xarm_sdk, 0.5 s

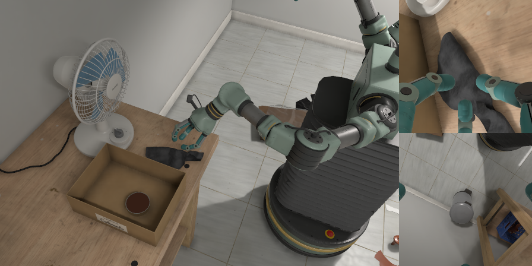R 500 -147 354, 0 0 -100, 0 100 0, 142, tips 0 -82 147, 71 41 147, -71 41 147. L 628 481 63, 53 38 -76, 18 -92 -34, 29, tips 0 23 147, 19 -12 147, -19 -12 146. Camera 344 1147 939, 21 -62 -75, -92 -38 6
right.set_servo_cartesian([499.8, -147.1, 353.9, 180.0, -0.1, -180.0])
right.set_gripper_position(850)
right.move_thumb(0.0, -81.8, 146.7)
right.move_index(70.7, 40.8, 146.7)
right.move_middle(-70.7, 40.8, 146.7)
left.set_servo_cartesian([628.1, 480.9, 62.6, -155.9, -34.0, -3.1])
left.set_gripper_position(176)
left.move_thumb(0.0, 22.9, 146.6)
left.move_index(19.3, -11.7, 146.7)
left.move_middle(-19.4, -11.7, 146.4)

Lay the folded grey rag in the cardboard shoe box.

right.set_servo_cartesian([501.3, -146.4, 353.4, 179.9, -0.1, -180.0])
left.set_servo_cartesian([668.3, 498.3, 33.6, -149.4, -41.1, -1.2])
left.set_gripper_position(193)
left.move_thumb(0.0, 23.9, 146.7)
left.move_index(20.2, -12.1, 146.8)
left.move_middle(-20.1, -12.2, 146.5)
